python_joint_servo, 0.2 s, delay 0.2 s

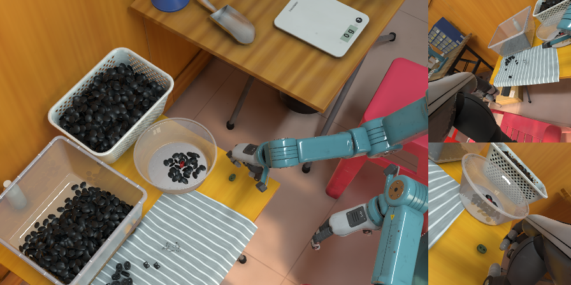R joints 42 15 -8 96 -13 -92 54, 624 -346 56, 0 0 -100, 64 -77 0, 16, tips 17 25 106, 17 68 108, 7 43 74. L joints 107 5 -79 122 54 -115 104, 471 -33 276, 0 0 -100, -100 0 0, 96, tips 15 12 123, 21 -106 124, 4 -106 125. Torso joints 65. Camera 806 519 1743, -6 -50 -87, -98 18 -3
right.servo_j([0.730, 0.262, -0.144, 1.679, -0.232, -1.603, 0.942])
right.gripper.move(0.016)
right.move_thumb(0.017, 0.025, 0.106)
right.move_index(0.017, 0.068, 0.108)
right.move_middle(0.007, 0.043, 0.074)
left.servo_j([1.874, 0.086, -1.382, 2.126, 0.941, -2.010, 1.822])
left.gripper.move(0.096)
left.move_thumb(0.015, 0.012, 0.123)
left.move_index(0.021, -0.106, 0.124)
left.move_middle(0.004, -0.106, 0.125)
torso.move(0.065)

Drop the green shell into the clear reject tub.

right.servo_j([0.767, 0.249, -0.150, 1.510, -0.251, -1.476, 0.977])
